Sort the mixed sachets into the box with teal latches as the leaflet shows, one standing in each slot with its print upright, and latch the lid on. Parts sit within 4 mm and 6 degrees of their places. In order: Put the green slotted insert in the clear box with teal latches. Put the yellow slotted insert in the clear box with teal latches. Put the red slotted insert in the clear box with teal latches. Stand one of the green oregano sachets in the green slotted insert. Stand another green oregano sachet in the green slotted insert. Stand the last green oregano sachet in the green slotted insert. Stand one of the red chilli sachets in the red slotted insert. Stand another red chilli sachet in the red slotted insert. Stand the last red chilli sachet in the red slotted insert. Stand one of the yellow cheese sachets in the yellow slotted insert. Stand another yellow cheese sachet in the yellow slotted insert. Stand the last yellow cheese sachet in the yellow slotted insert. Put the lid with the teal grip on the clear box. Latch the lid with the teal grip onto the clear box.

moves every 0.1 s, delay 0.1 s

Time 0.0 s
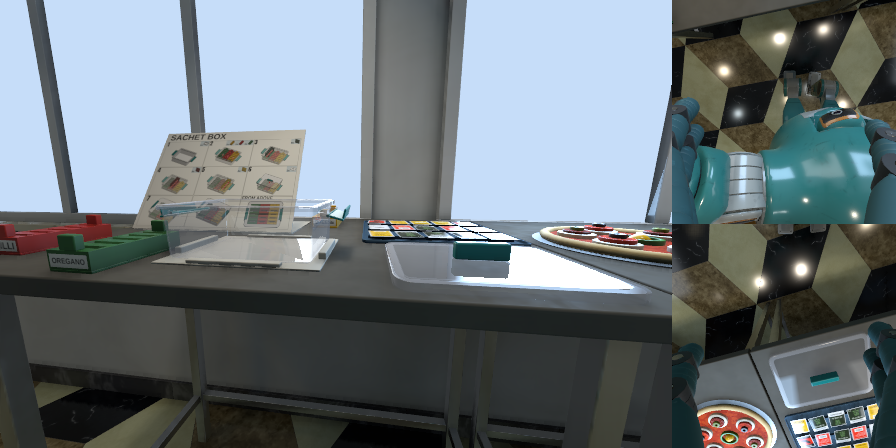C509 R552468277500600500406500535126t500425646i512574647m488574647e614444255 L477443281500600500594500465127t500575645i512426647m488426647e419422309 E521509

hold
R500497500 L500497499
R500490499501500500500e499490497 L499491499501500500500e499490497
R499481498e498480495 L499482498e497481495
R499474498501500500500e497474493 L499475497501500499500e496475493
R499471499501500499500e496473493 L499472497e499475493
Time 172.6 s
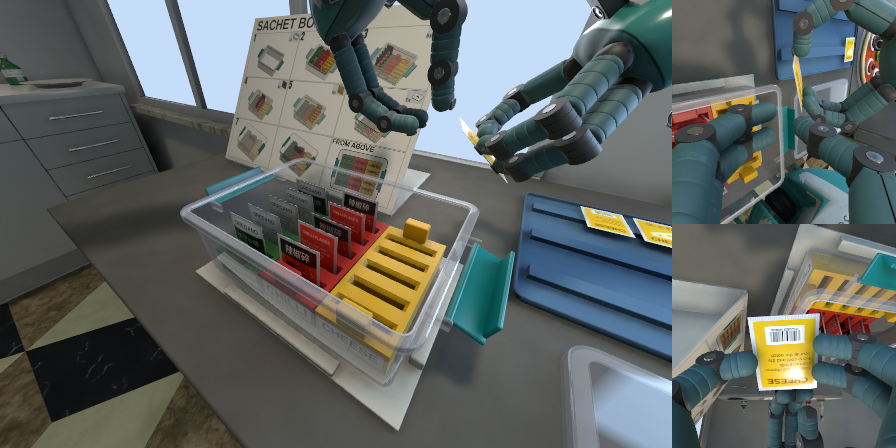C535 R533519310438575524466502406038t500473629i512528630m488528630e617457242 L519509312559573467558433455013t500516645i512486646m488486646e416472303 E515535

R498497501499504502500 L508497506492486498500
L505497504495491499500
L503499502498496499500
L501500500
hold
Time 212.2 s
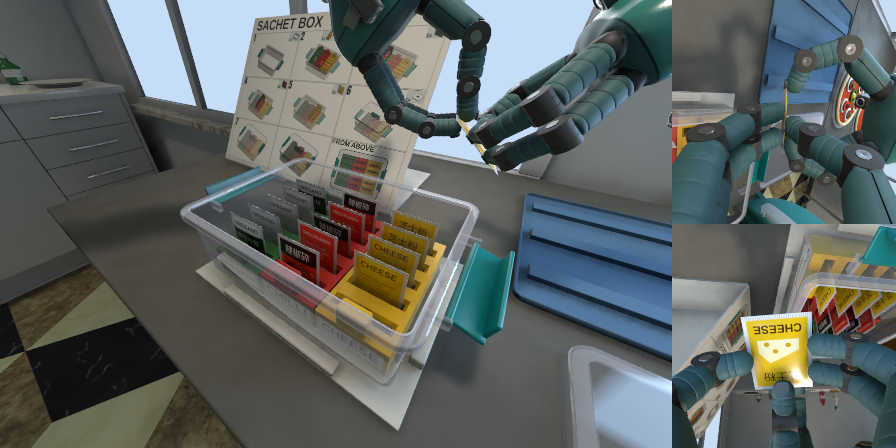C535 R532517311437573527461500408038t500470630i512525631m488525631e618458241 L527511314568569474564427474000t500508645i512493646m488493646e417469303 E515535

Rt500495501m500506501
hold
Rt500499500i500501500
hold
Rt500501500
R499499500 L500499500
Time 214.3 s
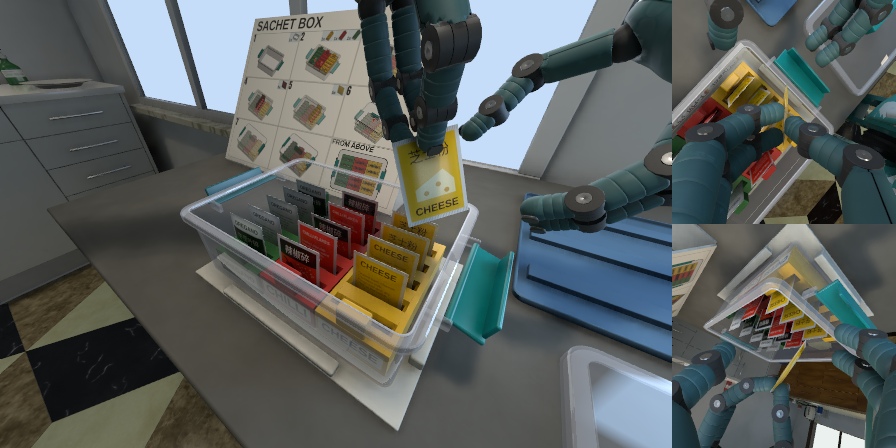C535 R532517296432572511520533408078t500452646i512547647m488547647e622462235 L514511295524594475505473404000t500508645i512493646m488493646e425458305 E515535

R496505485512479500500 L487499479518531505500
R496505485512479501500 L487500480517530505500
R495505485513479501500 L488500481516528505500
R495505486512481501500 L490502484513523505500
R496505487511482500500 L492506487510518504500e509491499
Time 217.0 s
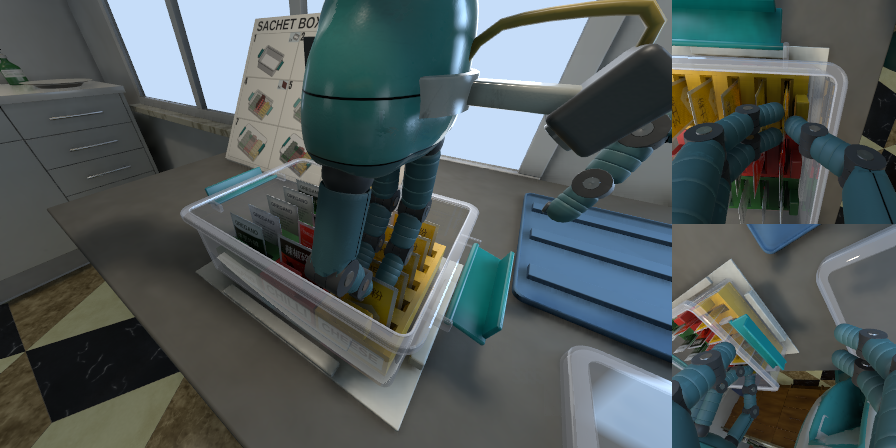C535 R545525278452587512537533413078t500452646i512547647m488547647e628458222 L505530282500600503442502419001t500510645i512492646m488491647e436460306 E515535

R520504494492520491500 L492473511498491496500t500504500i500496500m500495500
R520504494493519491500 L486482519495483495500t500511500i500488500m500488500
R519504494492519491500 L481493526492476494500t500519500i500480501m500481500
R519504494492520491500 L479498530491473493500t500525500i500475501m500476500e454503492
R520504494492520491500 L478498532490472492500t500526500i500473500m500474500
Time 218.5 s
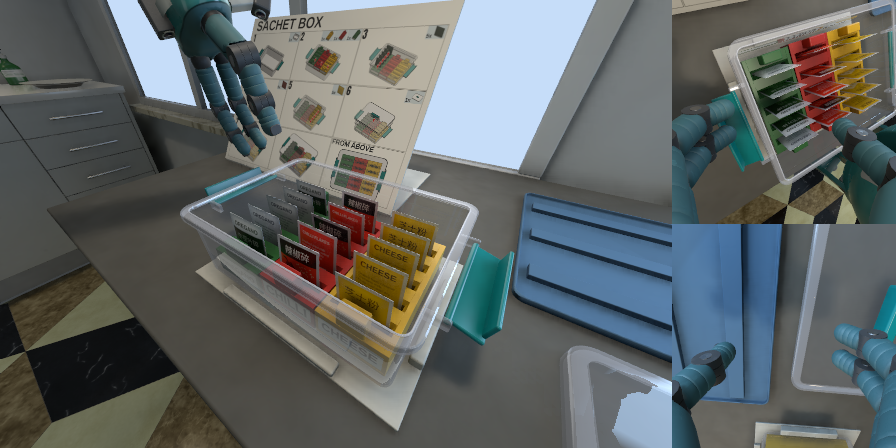C535 R573531270499600501457501410078t500452646i512547647m488547647e627452222 L477518321540589477550458424078t500548645i512453647m488453647e392461292 E515535

L483498525487480498500e498501499
L486498520489483498500
L490499514492488499500
L493500508495493499500
L497500504498497500500
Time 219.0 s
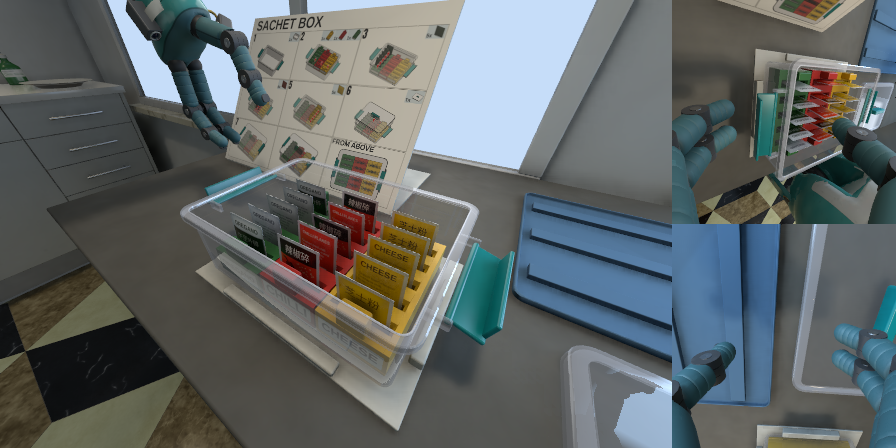C535 R573531270500600500455500411078t500452646i512547647m488547647e627452222 L468516334554580473569440460078t500548645i512453647m488453647e391463292 E515535

hold
hold
hold
L503501495502500502500t500495500i500505500m500505500
L507500488504501505500
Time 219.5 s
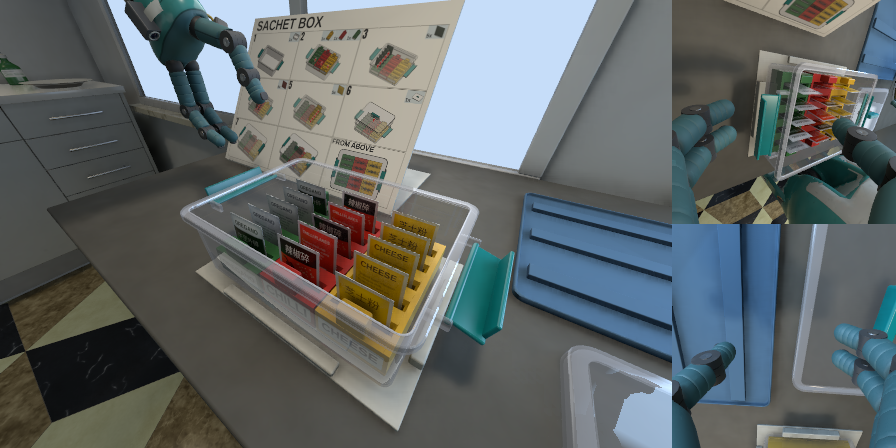C535 R573531270500600500455500411078t500452646i512547647m488547647e627452222 L467516336555579473571439465078t500548645i512453647m488453647e391463292 E515535

L512500481506502510500m500505500
L516500474508502514500t500496500i500505500m500505500
L522501466511502518500i500503500m500503500
L526501459513503521500i500503500m500502500
L529501455513504523500t500497500i500502500m500503500
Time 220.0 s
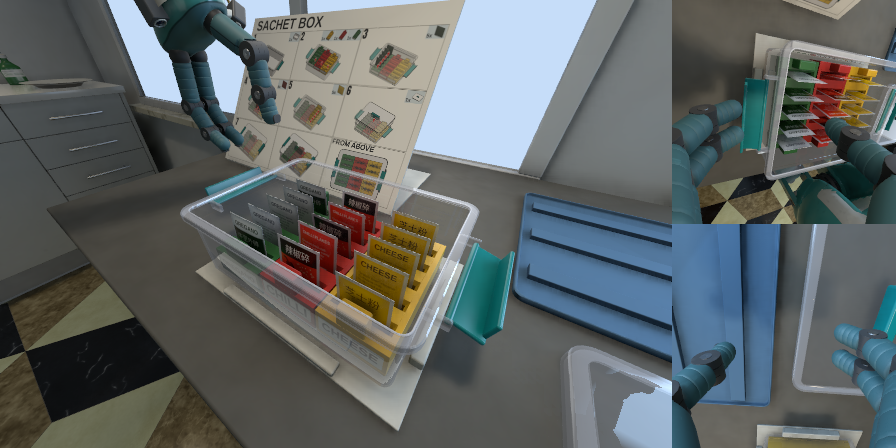C535 R573531270500600500455500411078t500452646i512547647m488547647e627452222 L474517325536592482580460456065t500541645i512460647m488460647e392456292 E515535

L530501454514504524500t500499500i500501500m500501500
L530502453514503524500e562478521
L528502454514503524500
L526501457514503523500
L524503460513503521500
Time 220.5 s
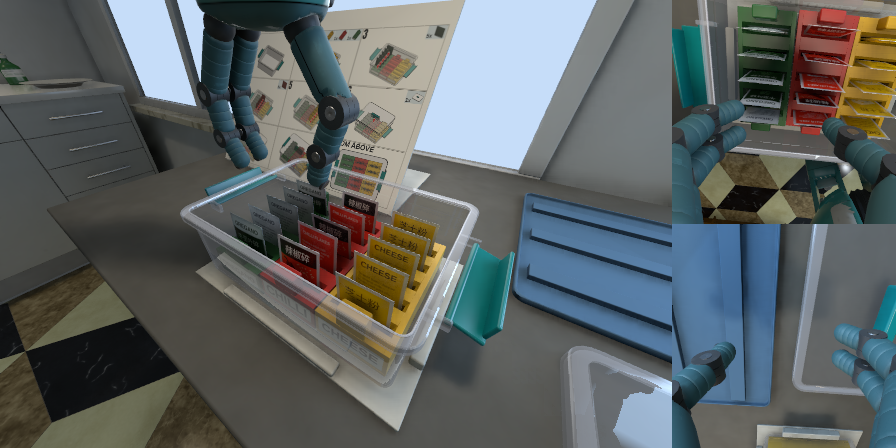C535 R573531270500600500455500411078t500452646i512547647m488547647e627452222 L489518301493600507584510446062t500540645i512461647m488461647e420446301 E515535

L519505468510502516500
L514507476507501512500
L507511486504501507500
L503515495
L500513499
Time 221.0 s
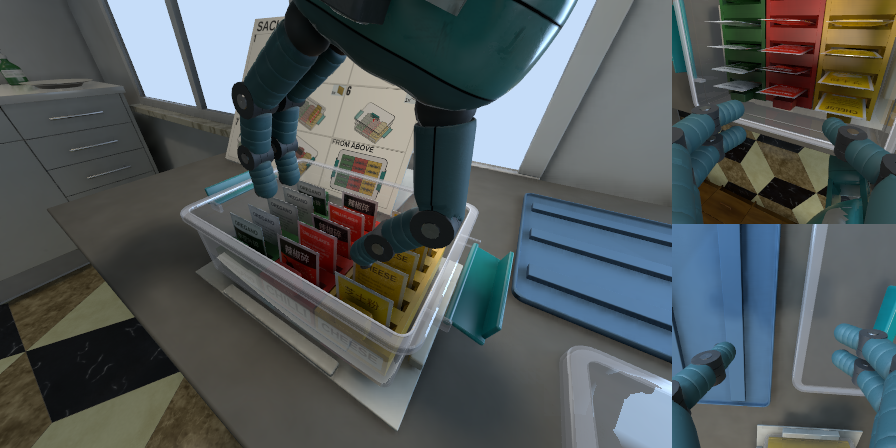C535 R573531270500600500455500411078t500452646i512547647m488547647e627452222 L497521286467592523575540448062t500540645i512461647m488461647e452444302 E515535

L500508500
L500505500
L501504500
hold
hold
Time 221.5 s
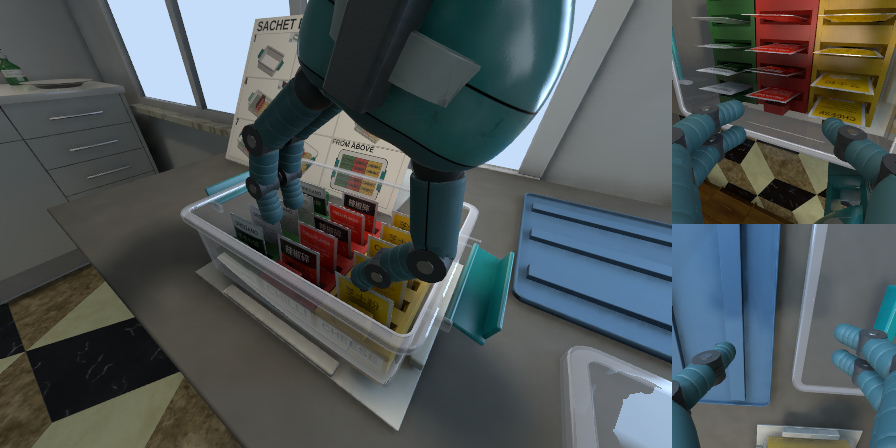C535 R573531270500600500455500411078t500452646i512547647m488547647e627452222 L497526286467591524575541447062t500539645i512461647m488461647e453447302 E515535

L500501501t500502501
L501501502t500503501
L501501503
L501501504
L501501503t500504500
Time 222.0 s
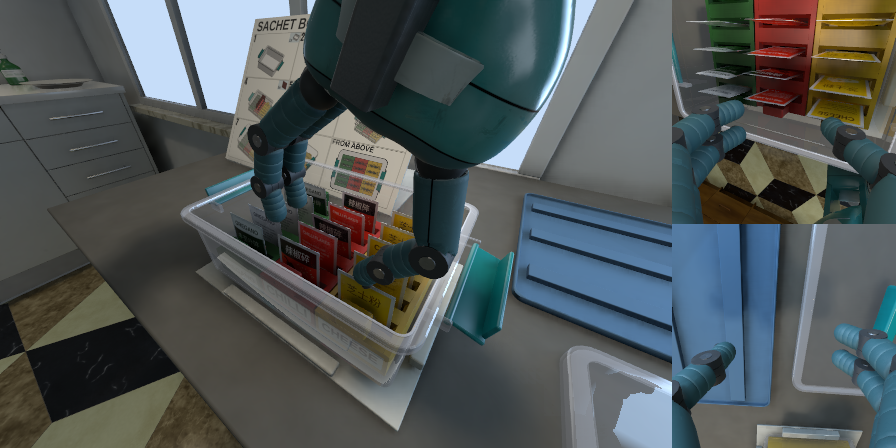C535 R573531270500600500455500411078t500452646i512547647m488547647e627452222 L498526286467591524575540447061t500539645i512461647m488461647e453447302 E515535

R500500500 L501501503
L501501502
hold
L500499500
L500496500
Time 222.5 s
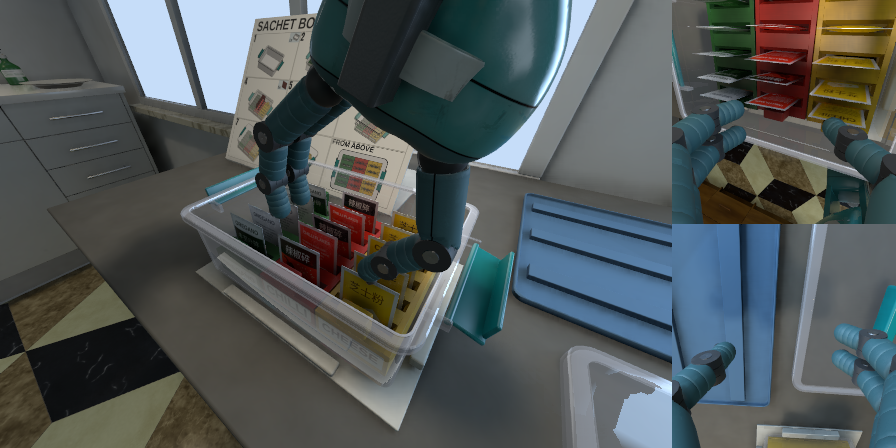C535 R573531270500600500455500411078t500452646i512547647m488547647e627452222 L498526287467591524575540447062t500540645i512461647m488461647e453447302 E515535

L500493500t500503501
L500492501t500499500
L497495508
L494499516
L492502521
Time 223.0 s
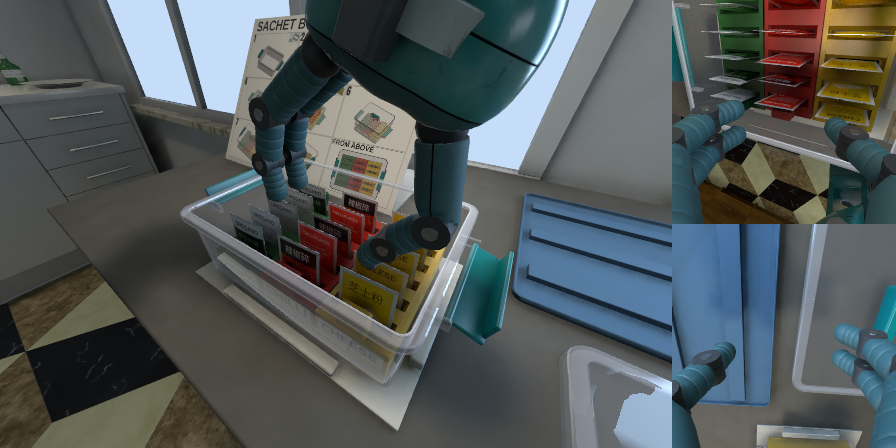C535 R573531270500600500455500411078t500452646i512547647m488547647e627452222 L498523290467591524575541447064t500541646i512461647m488461647e452445302 E515535

L491502523t500499500
L490501524
L490501524
L492502522
L493502519
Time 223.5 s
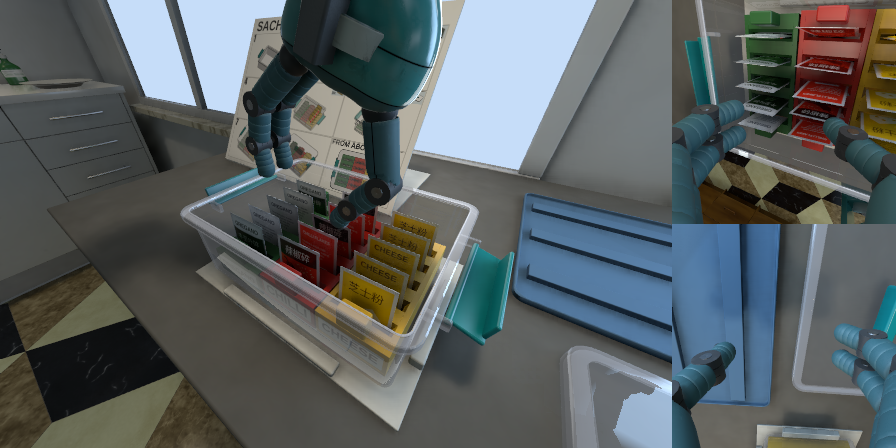C535 R573531270500600500455500411078t500452646i512547647m488547647e627452222 L493524302467591524575541447063t500541646i512461647m488461647e444446303 E515535

L496503512
L499504504
L500505500
L500505500
hold
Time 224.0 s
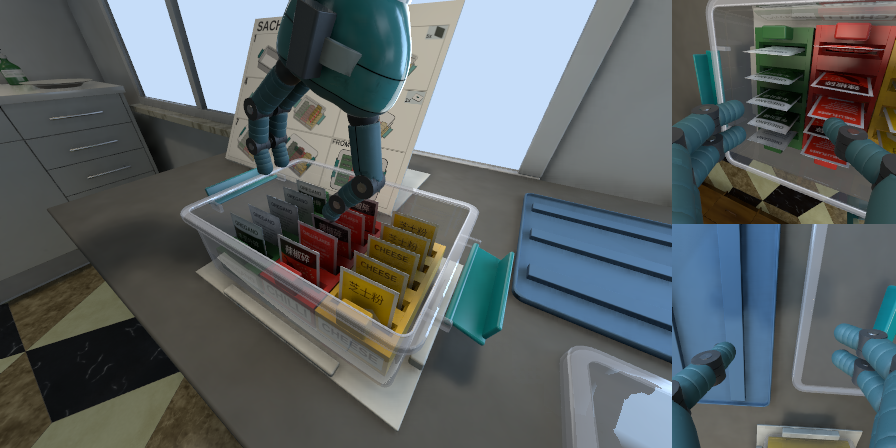C535 R573531270500600500455500411078t500452646i512547647m488547647e627452222 L491525306467591524575541447063t500540646i512461647m488461647e441447304 E515535

L500502500
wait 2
L500501501
L500501503t500502501
L501501504
L501501504
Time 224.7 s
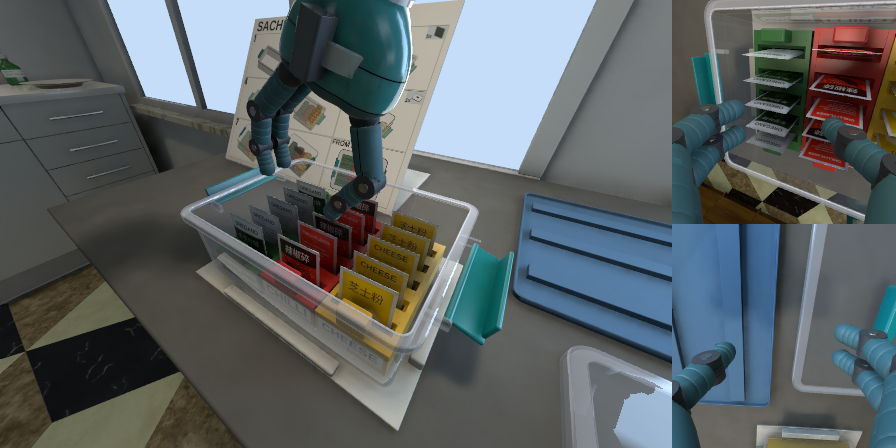C535 R573531270500600500455500411078t500452646i512547647m488547647e627452222 L492526307467592524575540447062t500540646i512461647m488461647e441447304 E515535

Lt500502500
L499502502
L499501502
Lt500502500
L500499501
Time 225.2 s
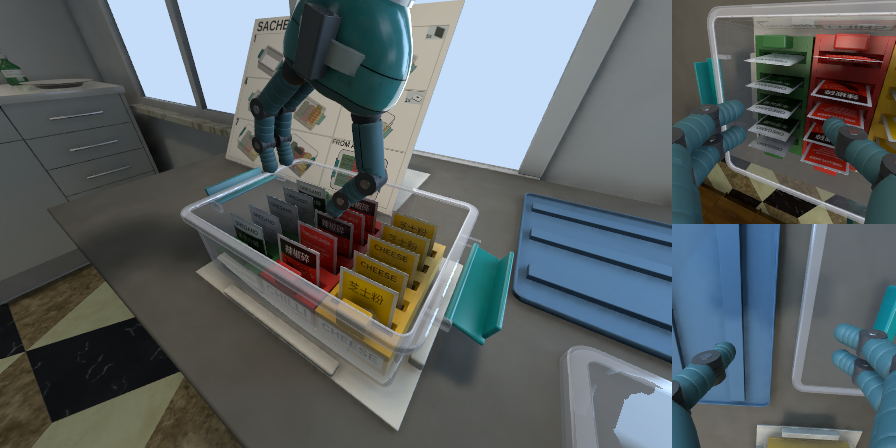C535 R573531270500600500455500411078t500452646i512547647m488547647e627452222 L492525308467592524575540447063t500540646i512461647m488461647e441447304 E515535

L500497500
L500494500
L499490500t500504500i500495500m500495500e499491498
L498484502499499499500t500507500i500492500m500492500e493488498
L495481505497499496500e483488498
